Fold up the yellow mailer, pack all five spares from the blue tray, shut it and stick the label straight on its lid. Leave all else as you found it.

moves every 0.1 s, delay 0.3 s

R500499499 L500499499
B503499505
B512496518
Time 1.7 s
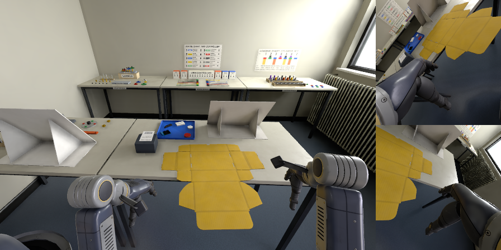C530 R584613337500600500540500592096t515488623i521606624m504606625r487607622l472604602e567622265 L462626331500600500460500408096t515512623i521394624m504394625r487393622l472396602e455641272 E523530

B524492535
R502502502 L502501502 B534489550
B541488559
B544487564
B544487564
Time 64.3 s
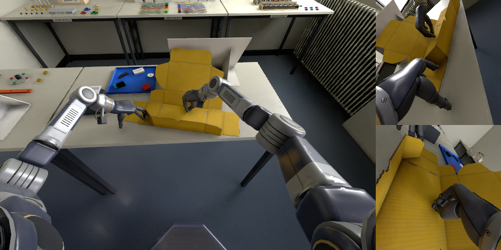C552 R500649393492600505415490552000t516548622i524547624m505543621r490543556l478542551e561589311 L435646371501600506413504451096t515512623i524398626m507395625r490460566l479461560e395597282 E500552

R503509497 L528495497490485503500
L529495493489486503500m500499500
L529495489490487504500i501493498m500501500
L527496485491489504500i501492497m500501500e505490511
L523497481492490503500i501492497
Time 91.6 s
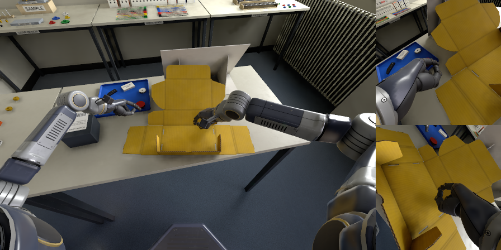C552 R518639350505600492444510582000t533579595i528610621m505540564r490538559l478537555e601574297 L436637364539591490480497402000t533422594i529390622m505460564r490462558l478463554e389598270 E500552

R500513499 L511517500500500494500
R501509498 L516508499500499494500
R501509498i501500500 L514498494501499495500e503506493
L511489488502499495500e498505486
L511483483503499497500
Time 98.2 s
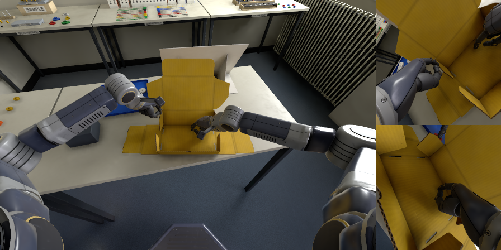C552 R516650351502600496443505582000t533579595i529610621m505540564r490538559l478537555e598582296 L461628356496599484474483405000t533422594i528391621m505460564r490462558l478463554e394584291 E500552

R507466497497502498500i500496501e505477504 L493489509500499500500
R516452496499505499500i499500500e514470497 L485487503499497500500i500499500
R524448493499506499500i500503499e518470491 L478488495498495500500
R530451492499508499500e521473485 L475490491499494501500
R536462492499511499500i500502499e522477480 L474494489499493501500
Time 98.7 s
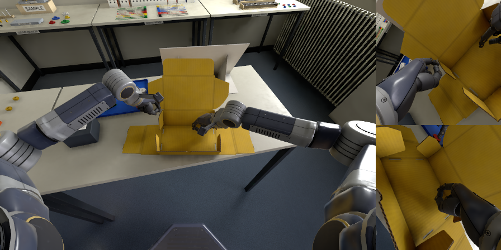C552 R518643350504600493444508583000t533579595i529606623m505540564r490538559l478537555e600578296 L460625357496598483475483405000t533422594i528391621m505460564r490462558l478463554e395582291 E500552

R545479492498516500500e522486474 L473499485500492500500
R552493490497519500500e524494467 L472503480501492500500
R557501488497520499500e522499464 L470504477501492500500
R559506488497521499500e520501462 L470505476502491500500
R556509488497520499500e516502464 L471508476502491500500
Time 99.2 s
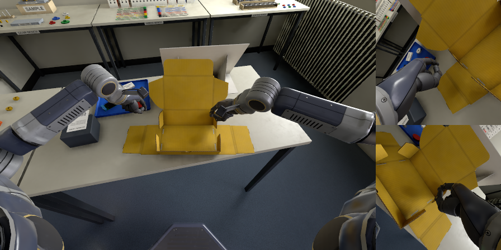C552 R536621346503600491462509592000t533579595i529609621m505540564r490538559l478537555e612565286 L446621353497598481487481403000t533422594i528390621m505460564r490462558l478463554e388581283 E500552

R551515486497517499500e512502467 L473514477501493500500
R541524485498512499500 L476523479501495500500
R530532484499508499500 L479532480501497500500
R521539482 L482539480e502518464
R514537483 L487537483e503514471
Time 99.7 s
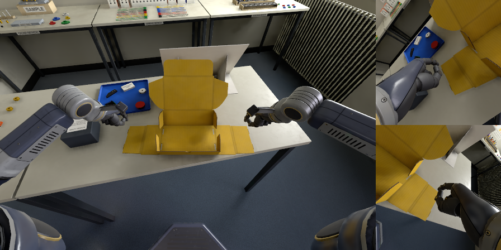C552 R564625341500599486495514599000t533579595i529610621m505540564r490538559l478537555e623566265 L431625342500599484501484401000t533422594i528390621m505460564r490462558l478463554e380587264 E500552

R507520490 L494520490
hold
hold
hold
hold
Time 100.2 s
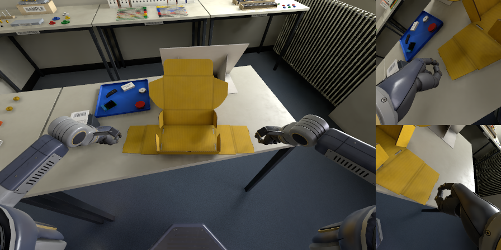C552 R577642332499599484505516599000t533579595i529610621m505540564r490538559l478537555e624574253 L422643333501599485505485401000t533422594i528390621m505460564r490462558l478463554e381595248 E500552

L499499498
hold
hold
L500499499
hold
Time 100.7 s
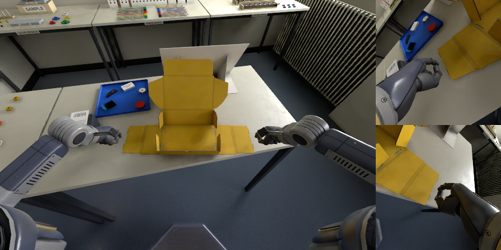C552 R577642332499599484505516599000t533579595i529610621m505540564r490538559l478537555e624574252 L422643332501599485505485401000t533422594i528390621m505460564r490462558l478463554e381595247 E500552

hold
R499506499 L501506499
R499513499 L502513498
R499516499 L503515497499499500500
R498515499 L503513498
R495509499 L505508498
R494502499 L506503499
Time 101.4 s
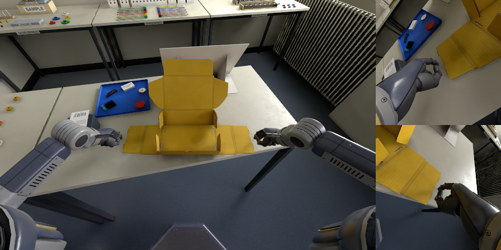C552 R577646332499599484505516599000t533579595i529610621m505540564r490538559l478537555e624575253 L422646332501599484505484401000t533422594i528390621m505460564r490462558l478463554e381596247 E500552

R493501499500500502500 L507501499500500498500
R494501500500500505500e500500499 L505501499500500495500i502501500
R498502499499499510500 L501502499499501490500
R501502498499499515500 L499502499499501485500
R502503498499500517500i503499501 L498503498499501483500i503502501
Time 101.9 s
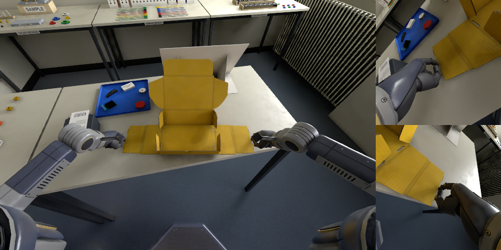C552 R574649333497599485505515599000t533579595i528610621m505540564r490538559l478537555e623579253 L425649332503599485506485401000t533422594i527389621m505460564r490462558l478463554e383599247 E500552

R502503499499500517500i504498501 L498503499500501483500
R502503499499499517500i504497501 L499503499499501483500e503504490
R501503500499499517500i504497501 L499503499499501483500i504503501
R500502499499499517500i504497501 L500502499499501483500
R499500499499498518500 L501500499499501483500i504504501
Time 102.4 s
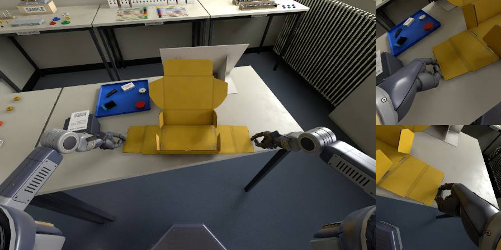C552 R575650333470594486501515599000t533579595i527611621m505540564r490538559l478537555e623581246 L424650332530594485502484401000t533422594i527389621m505460564r490462558l478463554e385602240 E500552

R497493499499498517500i505497501e494515494 L502493499500501483500
R494484498500498516500e496509496 L505485499500502484500i505503501
R490478498500498513500i506497501 L510479498500503487500
R484476498500498510500 L516476498500503490500i506503501e498497503
R479476498500497506500i506496501 L520476498500502494500i506503501
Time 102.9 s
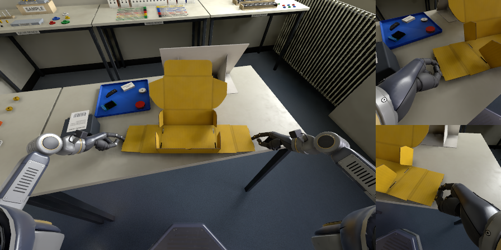C552 R575648332443581485497516599000t533579595i527611621m505540564r490538559l478537555e620589239 L424648332557581486498484401000t533422594i526390621m505460564r490462558l478463554e388606235 E500552

R479480498499497504500i505496501 L522480498500503497500i505504501
R485488498 L515488499
Ri498501500 Li498499500
Ri496502499 Li496497499
Ri496502499
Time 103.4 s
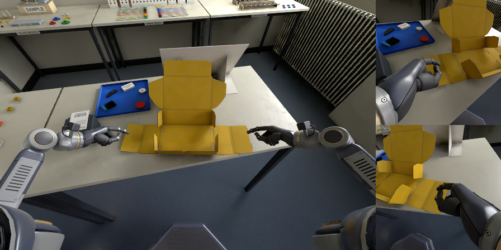C552 R567637332433573485494515599000t533579595i533607622m505540564r490538559l478537555e620589238 L432636332567573485494485401000t533422594i533393622m505460564r490462558l478463554e388605236 E500552

R502499499501499499500 L501498499500501501500
R509501501503496498500i499501500 L504488503501505507500
R516504503504492496500 L508478507503509514500
R518505504505491495500 L510474509504511517500
R519505504505491495500 L512475508504512517500e483469531
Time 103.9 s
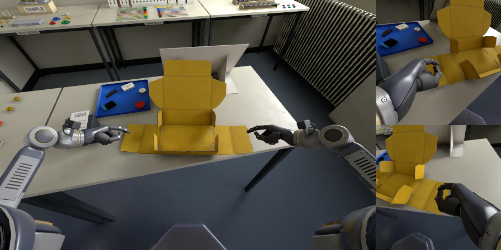C552 R568636332434574484492514599000t533579595i529609621m505540564r490538559l478537555e620589239 L433635332565574484492485401000t533422594i529390621m505460564r490462558l478463554e387605237 E500552

R517506504504492495500 L519478508505513517500e487470534
R513507503503494495500 L528483509506513517500e494474539
R508510503502497496500 L542490511507514516500e502478547
R505513503501499497500 L554497512509515516500e511481555
R503514502500499498500 L560500512509515516500e519483560
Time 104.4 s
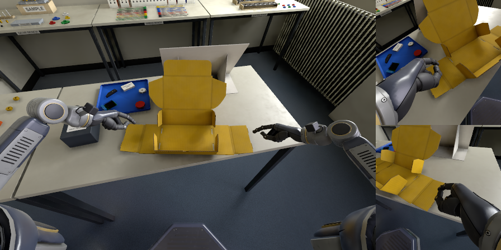C552 R578639335444580480477508597000t533579595i529610621m505540564r490538559l478537555e620590242 L439623337533592479475488404000t533422594i529390621m505460564r490462558l478463554e379590253 E500552

R502513502500500498500 L559502511509514514500e527485559
R501512501500500498500 L550512509507512511500e529493548
R499510500500500498500 L540523508505509507500e527503534
R497508499 L531532507503507503500
R496507499 L525539506501506500500
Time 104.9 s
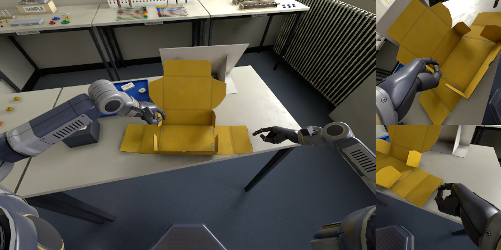C552 R580646336448583480476508597000t533579595i529610621m505540564r490538559l478537555e619592245 L465622343503599488454491412000t533422594i529390621m505460564r490462558l478463554e386579283 E500552

R496506499 L520541505500504499500
R497505499 L516539504500503500500e516517506
R499503499 L509533502e511514502
R498501499 L502526500e505513497
R493500499500500503500 L499515499e501508496
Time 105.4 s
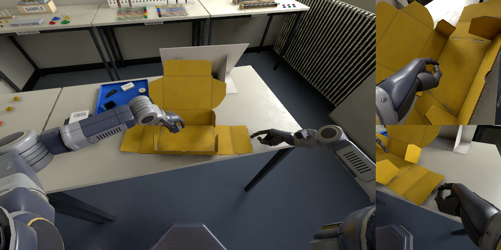C552 R579651336449584480476508597000t533579595i529610621m505540564r490538559l478537555e618594245 L483642348495600492443491419000t533422594i529390621m505460564r490462558l478463554e399586295 E500552

R488500500500500506500 L497509498
R488497501500500508500
R489491501500500508500e498504500 L498507500498500502500i500502501
R489482500500500506500e502497499 L498507499
R489474500500500503500i501500500e505491498 Li499502501
